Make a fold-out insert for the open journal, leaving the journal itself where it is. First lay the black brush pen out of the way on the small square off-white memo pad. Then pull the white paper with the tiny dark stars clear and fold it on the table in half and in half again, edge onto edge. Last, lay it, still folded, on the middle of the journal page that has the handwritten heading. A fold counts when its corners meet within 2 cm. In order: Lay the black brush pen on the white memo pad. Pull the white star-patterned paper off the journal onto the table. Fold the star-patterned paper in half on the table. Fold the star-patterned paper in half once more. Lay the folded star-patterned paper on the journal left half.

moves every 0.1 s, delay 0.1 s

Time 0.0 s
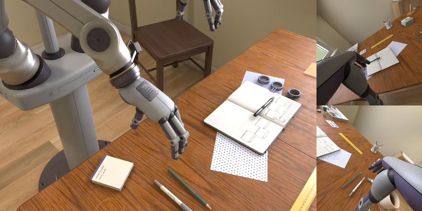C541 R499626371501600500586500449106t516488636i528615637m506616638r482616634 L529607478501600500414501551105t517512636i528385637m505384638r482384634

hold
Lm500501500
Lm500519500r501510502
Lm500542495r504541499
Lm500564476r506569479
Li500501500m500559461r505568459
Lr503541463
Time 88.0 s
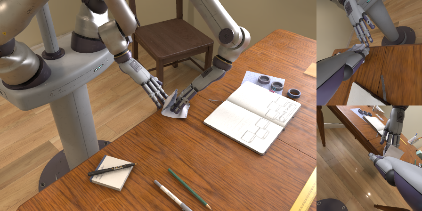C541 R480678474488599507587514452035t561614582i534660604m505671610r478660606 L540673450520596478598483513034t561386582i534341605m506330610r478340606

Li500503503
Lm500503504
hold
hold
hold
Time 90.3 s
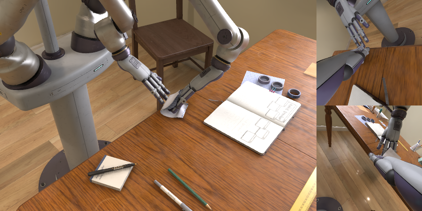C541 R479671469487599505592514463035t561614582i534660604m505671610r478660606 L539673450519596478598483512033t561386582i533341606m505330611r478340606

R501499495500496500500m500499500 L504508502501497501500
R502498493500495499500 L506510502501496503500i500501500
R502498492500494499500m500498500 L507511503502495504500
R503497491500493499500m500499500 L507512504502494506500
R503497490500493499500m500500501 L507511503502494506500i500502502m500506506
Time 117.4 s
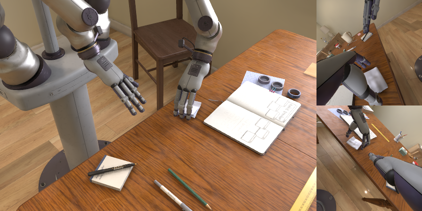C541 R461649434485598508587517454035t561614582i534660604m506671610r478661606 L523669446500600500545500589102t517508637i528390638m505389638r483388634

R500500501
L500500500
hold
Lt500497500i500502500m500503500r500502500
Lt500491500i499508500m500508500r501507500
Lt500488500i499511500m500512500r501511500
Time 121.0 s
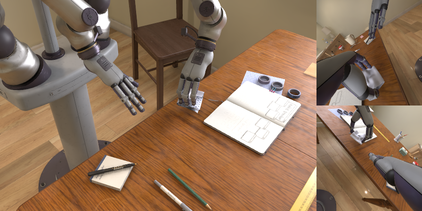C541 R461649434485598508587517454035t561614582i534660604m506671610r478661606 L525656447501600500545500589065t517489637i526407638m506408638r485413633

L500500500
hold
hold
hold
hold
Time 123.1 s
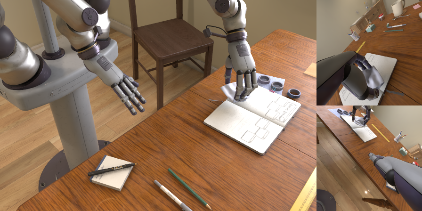C541 R461649434485598508587517454035t561614582i534660604m505671610r478661606 L563652449500600500468500595064t517489637i526407638m505408638r485413633

L533503502501482499500
L533502501501481499500
L533502501500481499500
L532503502500482499500
L527504502500483499500
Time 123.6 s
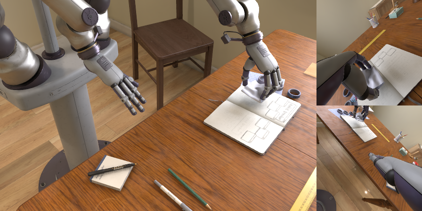C541 R461649434485598508587517454035t561614582i534660604m505671610r478661606 L581654450499600500437500578064t517489637i526407638m506408638r485413633

L521506501500485499500
L515510500500491499500
L512514500
L507515501
L503517500
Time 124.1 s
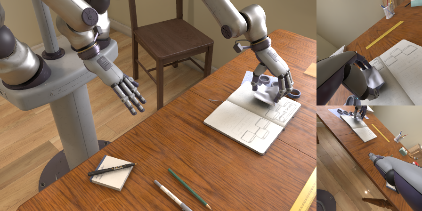C541 R461649434485598508587517454035t561614582i534660604m505671610r478661606 L590659451500600500424500565064t517489637i526407638m506408638r485413633

L501517500
L500516500
L500509500
hold
Lr500501500
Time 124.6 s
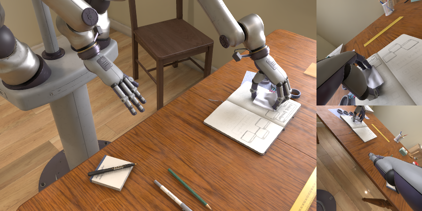C541 R461649434485598508587517454035t561614582i534660604m505671610r478661606 L591666451500600499424501565064t517489637i526407638m505408638r485413633

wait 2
L500500500t500503501i500497501m500496500r500494501
L500499500t499512501i501489501m500488500r499485501
Lt500517500i501484500m500483500r498479500
Lt500514499m500486499r498484499
Lm500492500r499490499
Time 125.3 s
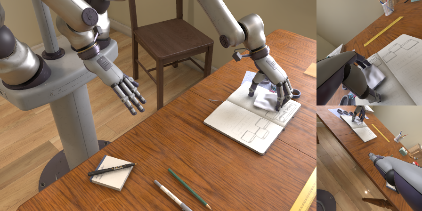C541 R461649434485598508587517454035t561614582i534660604m506671610r478661606 L591665451500600500424500565092t516503638i527394639m505395638r483396634

hold
Li500499500
L500498500
L500490500
L500480500
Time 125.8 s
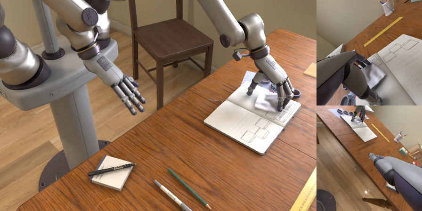C541 R461649434485598508587517454035t561614582i534660604m506671610r478661606 L591664451500600500424501566101t517507637i528390638m506389638r483390633

L499474501
L496473503
L488475509501501500500
L480478516501502500500
L472482523500503500500
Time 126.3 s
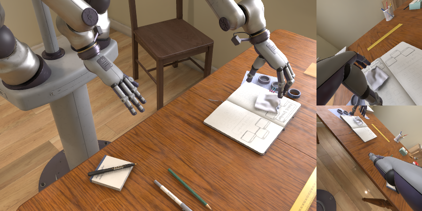C541 R461649434485598508587517454035t561614582i534660604m506671610r478661606 L587651454501600500425500566101t517507637i528390638m506389638r483390633

L466487528500504501500
L464489529500504501500
L464490528500504501500
L464491528500504501500
L466492526500503501500
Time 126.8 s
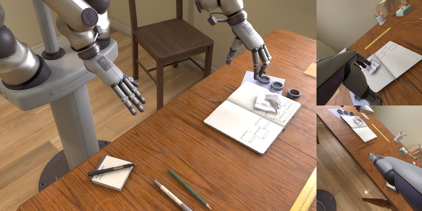C541 R461649434485598508587517454035t561614582i534660604m505671610r478661606 L569643468501600500430500572101t517507637i528390638m506389638r483390633

L473495519500502500500
L481498512499502500500
L490501506
hold
hold
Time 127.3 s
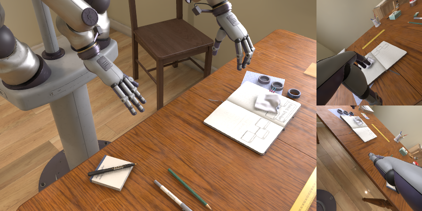C541 R461649434485598508587517454035t561614582i534660604m506671610r478661606 L559641475500600500433500574101t517507637i528390638m505389638r483390633

L500501500500500500500
hold
hold
L507503494500497500500t500497500i500503500m500502500r500504500
L515505486500494500500t500491500i499508500m500508500r501509500
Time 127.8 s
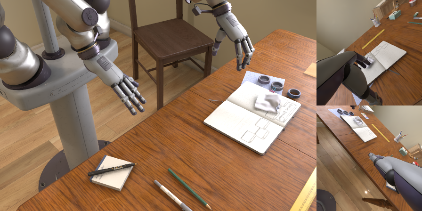C541 R461649434485598508587517454035t561614582i534660604m505671610r478661606 L560641475500600500432500573099t517506637i528391638m505390638r483390633

L524508477500491500500t500488500i499512500m500511500r501513500
L530509471500488500500t500489500i499511500m500511500r501513500
L533511468500487500500t500489500i499511500m500511500r501513500
L534510468500487499500t500488500i499511500m500512500r501512500
L535510467500486499500t500489500i499511500m500512500r501512500
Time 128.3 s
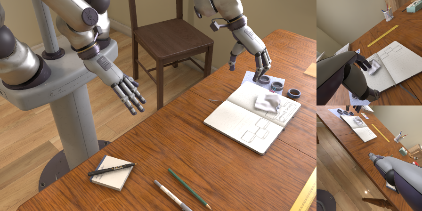C541 R461649434485599508587517454035t561614582i534660604m505671610r478661606 L575647460499600500418499557064t517489637i526409638m505407638r485410634

L535510467500486499500t500490500i499511500m500512500r501512500
L529511473501490499500t500491500i499512500m500513500r501511500
L524512479501493499500t500491500i499506500m500506500r500505500
L519512484t500496500i499506500m500506500r500503500
L514513489t500497500
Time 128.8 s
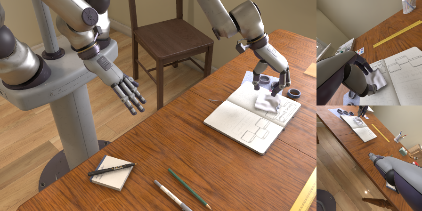C541 R461649434485598508587517454035t561614582i534660604m505671610r478661606 L590654446499600500409499542036t517475637i525423638m506422638r486424634

L508508495i500503499m500502499
Lt500490498i499506499m500504499
Lt500498500i500501500m500501500
Lt500494499i500503500m500503500
L500501500t500503500i500497500m500499500
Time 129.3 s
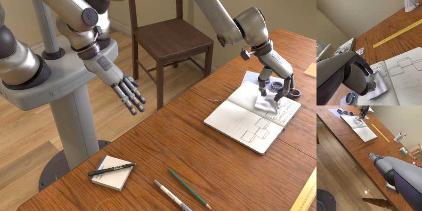C541 R461649434485598508587517454035t561614582i534660604m506671610r478661606 L592656445500600500409500542026t517470636i524428638m506426638r486424634

L500506500t500502500
L501512500
L501513501
L501511502
L501509503
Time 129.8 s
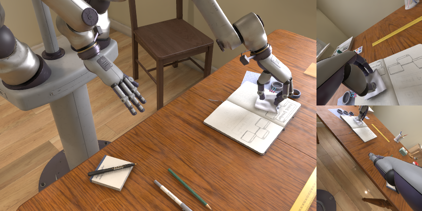C541 R461649434485598508587517454035t561614582i534660604m506671610r478661606 L592660446500600500409500542029t517471636i525425638m506425638r486424634

L501509503
L500506505499503500500
L499503506499506499500
L499501506500507499500
L498502506500508500500
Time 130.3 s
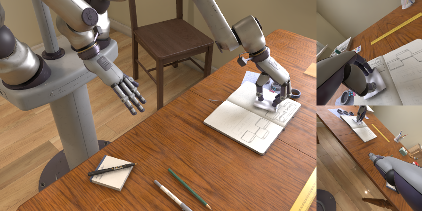C541 R461649434485598508587517454035t561614582i534660604m506671610r478661606 L592664448501600500413501549030t517472636i525425638m505425638r486424634

L498502507500508501500
L499501507500508500500
L498500506500507500500
L498500505500506500500
L499500502
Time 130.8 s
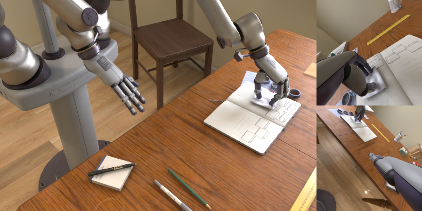C541 R461649434485598508587517454035t561614582i534660604m505671610r478661606 L591664451500600500420501561030t517472636i525425638m505425638r486424634

hold
hold
L500503500
L500506500
L500506501
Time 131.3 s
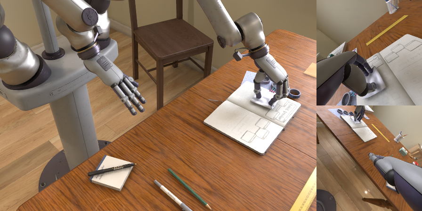C541 R461649434485598508587517454035t561614582i534660604m506671610r478661606 L591665452500600500421500561030t517472636i525425638m505425638r486424634

L499505500
L500505500
L500506501t500500501
Lt500498500r500505500
Lt500494499i500503500m500501500
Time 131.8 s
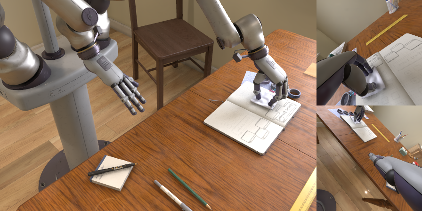C541 R461649434485598508587517454035t561614582i534660604m506671610r478661606 L591666452501600500421501561029t517471637i525425638m505425637r486425634

L500506500t500492498i500504499m500502499
Lt500494499m500502500r500502500
Lt500495499i500502500
Lt500496499
Li500499500
Lt500498500i500499500r500501500
L500505501t500499500i500498500
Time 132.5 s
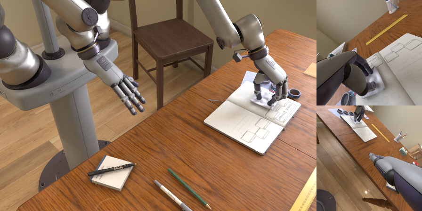C541 R461649434485598508587517454035t561614582i534660604m506671610r478661606 L591666452501600500421501561025t517469636i524429637m506426637r487430634

L499500501
L499495501t500500501
L500490500t500501500
L500486499
L499480500r500501500
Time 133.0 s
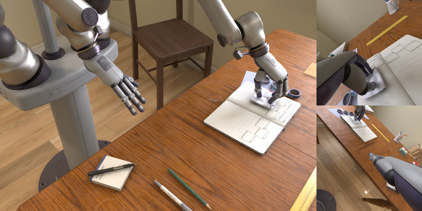C541 R461649434485598508587517454035t561614582i534660604m506671610r478661606 L591662452500600500421500561026t517470636i524427637m505427637r487431634

L497475502500501500500t500502501i500498501m500498501r499494500
L489476509500503500500
L489487508500503500500m500498500
L495496504
hold
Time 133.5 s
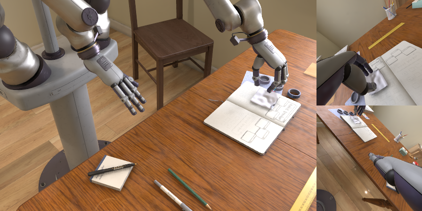C541 R461649434485598508587517454035t561614582i534660604m506671610r478661606 L587653454501600500423501564030t517472637i525425638m506425638r486425634

R500500500
hold
L502499502500502500500t500506500i500495500m500495500r499494500
L503498505501505500500t500511500i501489500m500489500r499489500
L504497508501508501500t500516500i501485500m500485500r499486500
L506497510502511502500t500518500i502483500m500483500r499484500
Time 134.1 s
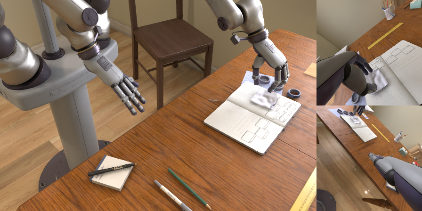C541 R461649434485598508587517454035t561614582i534660604m506671610r478661606 L588653456501600500425500566040t517477637i525420638m505420638r486419634

L507496512502512502500t500518500i502483500m500483500r498482500
L507496512502513502500t500518499i502483500m500483500r498482500
L508496514501513501500t500518499i502483500m500483500r499486500
L508498515499512500500t500514498i501487499m500486500r499487500
L508498517496510499500
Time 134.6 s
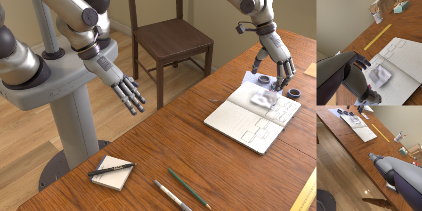C541 R461649434485598508587517454035t561614582i534660604m505671610r478661606 L592651463498600503443496582101t516508637i528390638m505390638r483392634

L508499517492508497500r499494500
L509499518490507496500
L509500519489507495500r500499500
L509501519489506495500
L509501520489506496500
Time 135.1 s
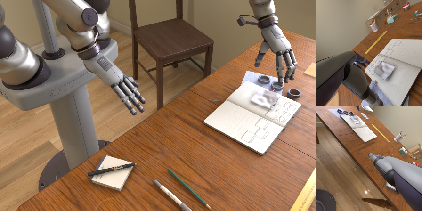C541 R461649434485598508587517454035t561614582i534660604m505671610r478661606 L597650472505599487457514589105t516513635i528385637m505384638r482384634

L510501520490507496500
L510501520490507496500
L509501519489506496500
L509502518490506496500
L507501514492505497500
